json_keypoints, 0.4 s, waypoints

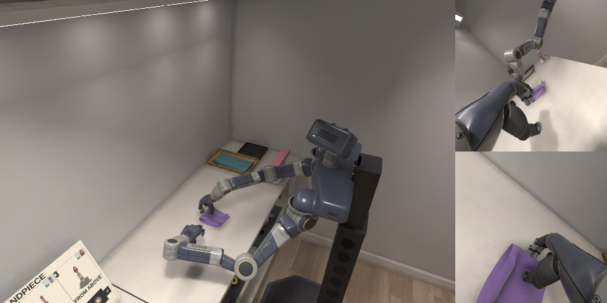R 603 57 16, -8 1 -100, 99 -8 -8, 29, tips 15 25 124, 24 70 125, 6 69 125, -10 40 66, -21 39 60. L 518 303 87, 9 -47 -88, 5 88 -47, 44, tips 15 -17 124, 24 -76 125, 6 -76 126, -10 -40 66, -21 -39 60. Base. Camera -29 1184 1179, 36 -78 -51, -90 -43 2
{"right": {"points": [612.4, 55.3, 135.7, 578.2, 58.4, 18.1, 627.3, 54.7, 14.1], "thumb": [15.1, 25.0, 124.3], "index": [23.6, 69.7, 125.1], "middle": [6.3, 68.9, 125.0], "ring": [-9.9, 39.9, 65.8], "little": [-21.2, 39.3, 59.5]}, "left": {"points": [507.2, 358.9, 192.1, 519.4, 331.0, 71.7, 516.5, 274.5, 101.5], "thumb": [15.1, -17.0, 124.4], "index": [23.9, -75.9, 125.2], "middle": [6.4, -75.9, 125.6], "ring": [-9.9, -40.0, 66.4], "little": [-20.9, -38.8, 60.0]}, "base": [0.0, 0.0, 0.000]}

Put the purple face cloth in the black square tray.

{"right": {"points": [609.2, 54.4, 134.9, 581.8, 57.0, 16.8, 616.3, 54.4, 13.8], "thumb": [16.2, 36.3, 122.3], "index": [22.7, 63.1, 124.3], "middle": [6.3, 63.1, 123.9], "ring": [-9.9, 39.9, 62.8], "little": [-21.2, 39.3, 56.5]}, "left": {"points": [507.2, 358.8, 191.7, 519.4, 331.0, 71.3, 516.5, 274.4, 101.0], "thumb": [15.3, -17.0, 124.4], "index": [23.9, -76.0, 125.1], "middle": [6.4, -76.0, 125.5], "little": [-21.2, -39.2, 59.7]}, "base": [-0.1, 0.1, 0.000]}
